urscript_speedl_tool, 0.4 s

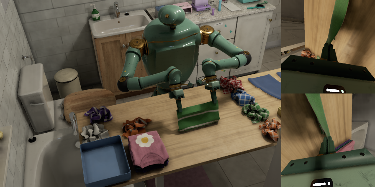R 147 1115 1251, 14 85 -50, 22 -52 -82, 3. L 355 1114 1310, 13 85 -51, -22 53 82, 3. Base. Camera 1243, -4 62 79, 100 7 0

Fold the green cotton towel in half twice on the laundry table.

speedl(in_tool([0.001, -0.114, 0.009, -0.09, -0.01, 0.00]), a=5) # right
rq_move(244) # right
speedl(in_tool([-0.004, 0.109, 0.015, 0.06, 0.01, -0.01]), a=5) # left
rq_move(245) # left
set_base([0.000, 0.000, 0.000])
